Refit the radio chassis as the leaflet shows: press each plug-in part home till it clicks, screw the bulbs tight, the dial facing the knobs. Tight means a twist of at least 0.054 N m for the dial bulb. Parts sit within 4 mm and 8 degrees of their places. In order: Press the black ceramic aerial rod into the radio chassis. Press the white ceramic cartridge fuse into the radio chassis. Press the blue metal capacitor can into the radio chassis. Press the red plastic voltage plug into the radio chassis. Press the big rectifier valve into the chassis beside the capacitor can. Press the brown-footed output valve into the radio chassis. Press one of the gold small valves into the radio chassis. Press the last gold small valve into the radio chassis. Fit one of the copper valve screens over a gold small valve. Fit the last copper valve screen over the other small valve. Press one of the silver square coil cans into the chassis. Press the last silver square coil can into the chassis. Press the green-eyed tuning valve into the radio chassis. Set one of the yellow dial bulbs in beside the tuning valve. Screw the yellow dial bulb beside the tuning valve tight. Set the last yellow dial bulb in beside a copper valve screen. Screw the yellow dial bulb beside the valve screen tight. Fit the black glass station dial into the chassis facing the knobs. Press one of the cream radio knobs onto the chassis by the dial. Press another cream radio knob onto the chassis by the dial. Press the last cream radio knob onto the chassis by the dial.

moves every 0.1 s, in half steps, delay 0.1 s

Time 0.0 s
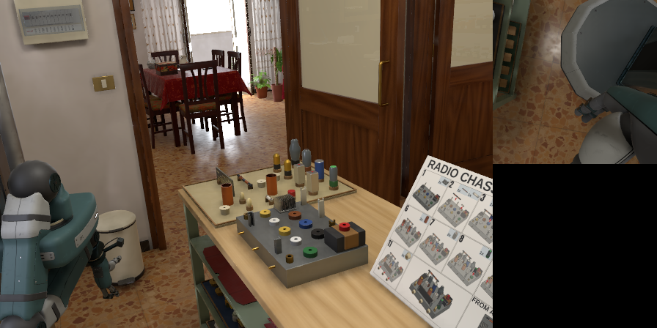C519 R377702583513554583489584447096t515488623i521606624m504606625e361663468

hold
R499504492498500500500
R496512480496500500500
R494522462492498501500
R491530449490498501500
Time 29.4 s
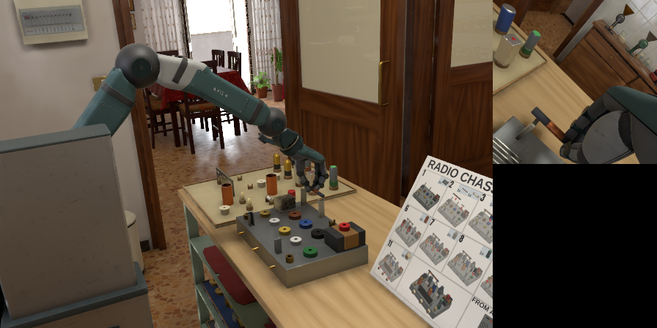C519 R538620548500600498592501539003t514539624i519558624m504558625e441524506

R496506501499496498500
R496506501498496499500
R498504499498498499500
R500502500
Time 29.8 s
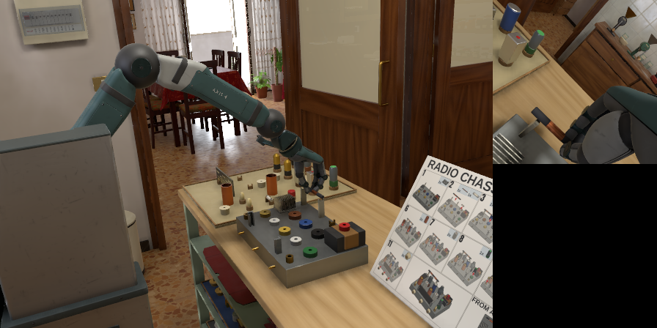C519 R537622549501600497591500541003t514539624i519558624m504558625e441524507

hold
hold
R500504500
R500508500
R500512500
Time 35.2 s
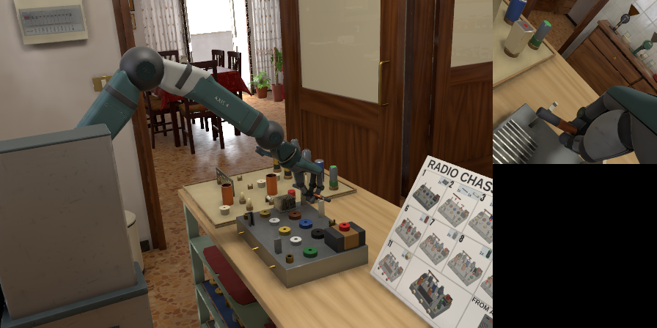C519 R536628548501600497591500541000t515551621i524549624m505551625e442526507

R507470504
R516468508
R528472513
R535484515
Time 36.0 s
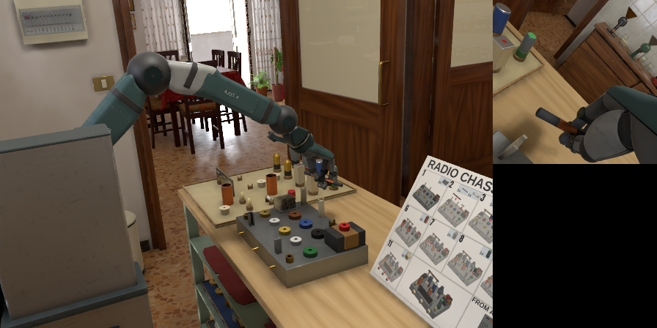C519 R548620553501600497591501541000t514551621i523549624m504551624e448532510

R543502519
R544502520m501491495
R544502520m501491495
R541510517502502499500i498485493
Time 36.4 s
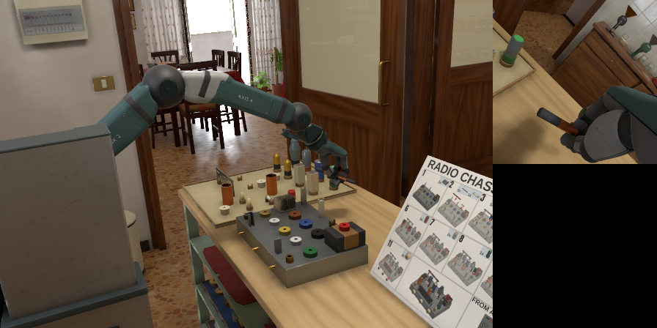C519 R557621557500600497591501540000t513551621i521549624m504551625e455541513

R533522515
R522534510502502500500
R511540505i497485492
R504544501
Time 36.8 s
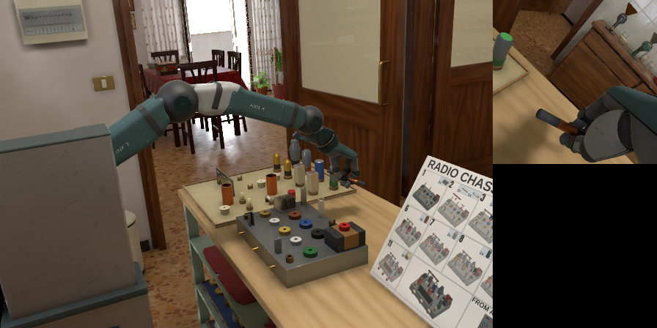C519 R563626560500600498592501539000t514551621i523549624m504551624e460549514

R501546498502502499500
R500546498
R501546498i498486493
R500542500
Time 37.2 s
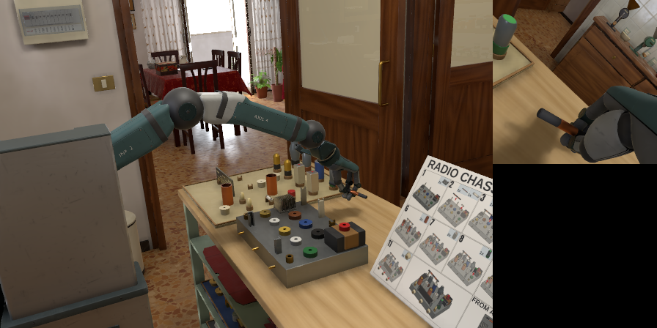C519 R564636560500600499592500538000t513551621i521549624m504551625e462553515

R500534500502502501500
R498526500
R500518500t505521488
Ri497486493
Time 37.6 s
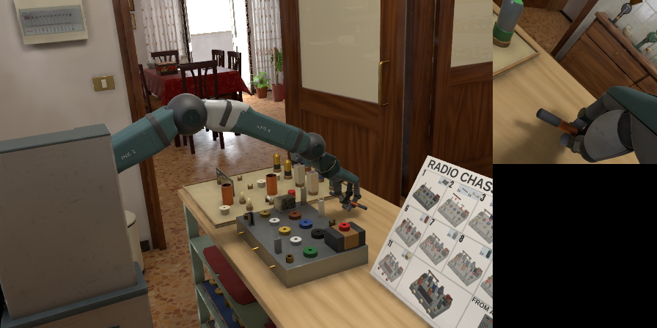C519 R564643560500600500593500537000t514552621i522549624m504551624e463556516

hold
hold
hold
R500502500
R500506500
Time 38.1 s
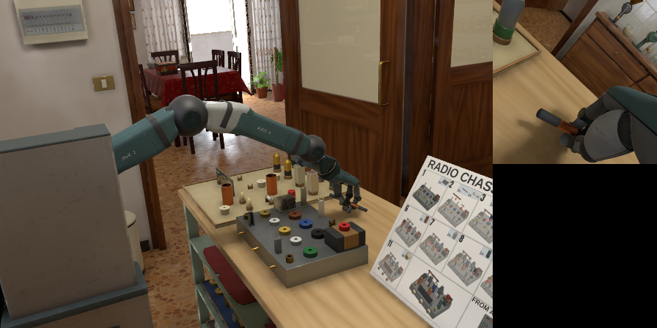C519 R564644560500600500593500537000t514552621i522549624m504551624e463556516

R500506500
R498504499m501490495
R498504499
hold
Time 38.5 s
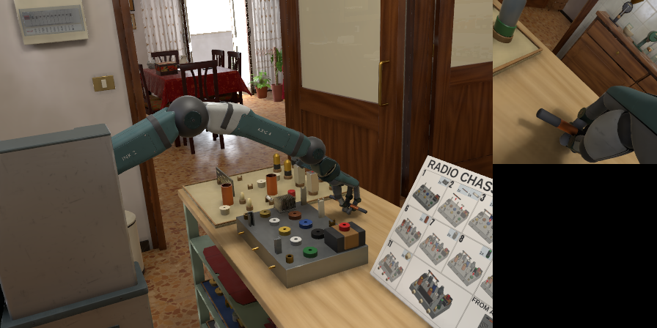C519 R564645560500600500593500537000t514552621i522549624m504551625e463557516

R500504500
R500504500
R500504500m501490494
R500502500
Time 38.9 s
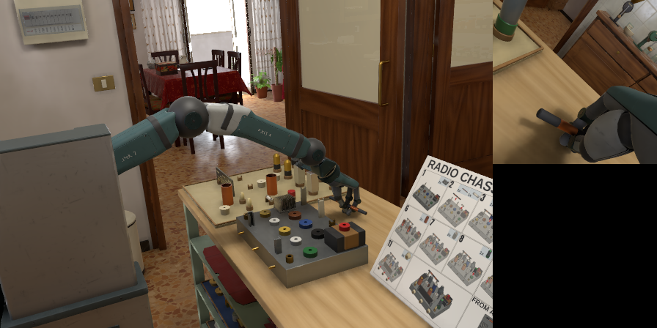C519 R564646560500600500593500537000t514552621i522549624m504551624e464557516

R500502500
R500504500
R500504500
R500504500
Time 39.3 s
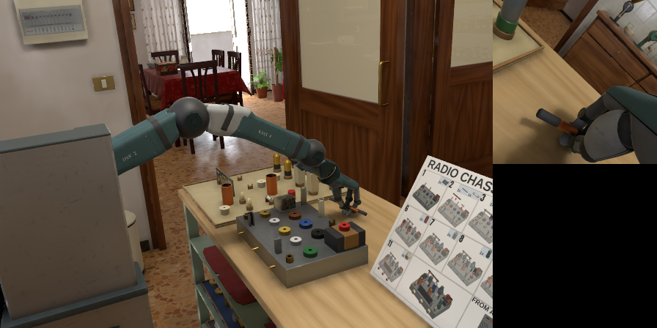C519 R564647560500600500593500537000t514552621i522549624m504551624e464558516

R500504500
R502504500
R502504501
R500504500
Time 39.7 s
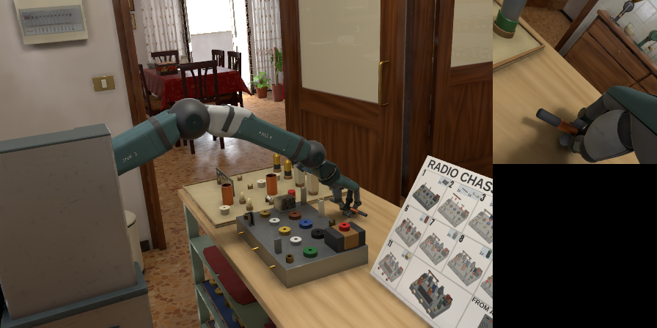C519 R564648560500600500593500537000t514552621i522549624m504551624e464559516

R498504499
R498504500
R500500500
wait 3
Rm501490494
hold
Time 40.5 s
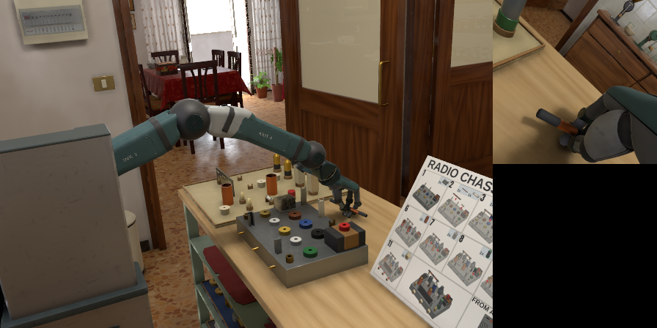C519 R564648560500600500593500537000t513552621i522549624m504551624e464559516

Rt505520489
R501498498t503510496i498494498m501495498
R499496498t500499500i500501500m501500500
Rt500498500i500502500m500503500
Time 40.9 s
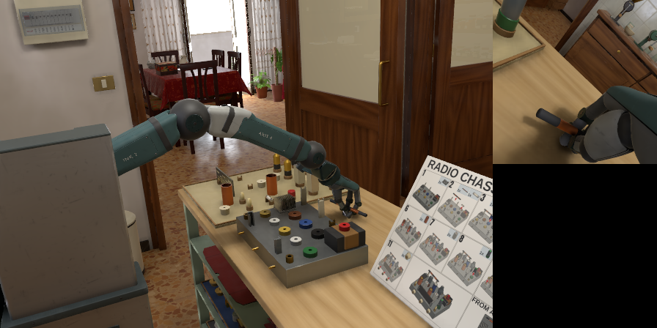C519 R564648560500600500593500537000t513551621i522550624m503551624e464558516

R500498500t501496500i501503499m500504500
Rt500495501m500504500
Rt500495501i500502500m500502500
hold
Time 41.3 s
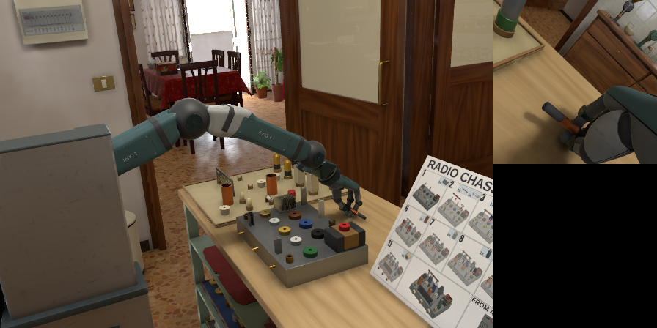C519 R564648560500600500593500537000t513551620i523552623m503554624e464558516

hold
hold
hold
Rt501488503i500507501m500506501
